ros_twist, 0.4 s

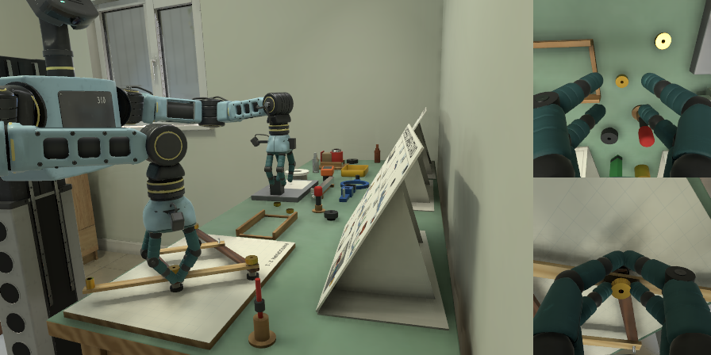R 443 -271 44, 0 1 -100, -80 -59 0, 0, tips 19 -4 130, 19 7 130, -19 15 130, -19 -18 130. L 536 260 92, -1 0 -100, 21 98 0, 36, tips 19 26 131, 19 -26 131, -19 -26 131, -19 26 131. Base. Camera 743 -838 326, -22 96 -20, 98 21 -5

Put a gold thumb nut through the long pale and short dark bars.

right_twist: {linear: {x: -0.014, y: -0.005, z: 0.000}, angular: {x: -0.01, y: 0.00, z: -0.72}}
right_gripper: {position: 0.000}
right_thumb: {thumb_x: 0.000, thumb_y: 0.000, thumb_z: 0.000}
right_index: {index_x: 0.000, index_y: 0.000, index_z: 0.000}
right_middle: {middle_x: 0.000, middle_y: 0.000, middle_z: 0.000}
right_ring: {ring_x: 0.000, ring_y: 0.000, ring_z: 0.000}
left_twist: {linear: {x: 0.000, y: 0.000, z: 0.000}, angular: {x: 0.00, y: 0.00, z: 0.00}}
left_gripper: {position: 0.036}
left_thumb: {thumb_x: 0.000, thumb_y: 0.000, thumb_z: 0.000}
left_index: {index_x: 0.000, index_y: 0.000, index_z: 0.000}
left_middle: {middle_x: 0.000, middle_y: 0.000, middle_z: 0.000}
left_ring: {ring_x: 0.000, ring_y: 0.000, ring_z: 0.000}
cmd_vel: {linear: {x: 0.000, y: 0.000}, angular: {z: 0.000}}
